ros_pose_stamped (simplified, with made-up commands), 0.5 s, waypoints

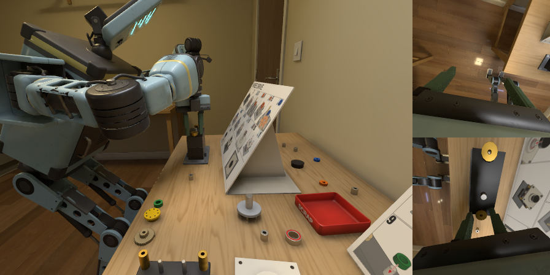R 485 -114 115, -1 0 -100, 94 34 -1, 36. L 448 363 248, 0 0 -100, 0 -100 0, 110. Base. Camera 570 -757 297, -6 95 -30, 100 5 -5
right_pose: {position: {x: 0.4853, y: -0.1142, z: 0.1151}, orientation: {x: -0.576, y: -0.817, z: 0.002, w: 0.004}}
right_gripper: {position: 0.0361}
left_pose: {position: {x: 0.4476, y: 0.3627, z: 0.2475}, orientation: {x: 1.000, y: 0.000, z: 0.000, w: 0.001}}
left_gripper: {position: 0.1100}
base: {forward: 0.0000, left: 0.0000, turn_left: 0.000}

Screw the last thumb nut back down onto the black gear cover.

right_pose: {position: {x: 0.4853, y: -0.1138, z: 0.1148}, orientation: {x: -0.578, y: -0.816, z: 0.002, w: 0.004}}
right_gripper: {position: 0.0223}
left_pose: {position: {x: 0.4477, y: 0.3624, z: 0.2475}, orientation: {x: 1.000, y: 0.000, z: -0.001, w: 0.000}}
base: {forward: 0.0000, left: 0.0000, turn_left: -0.001}
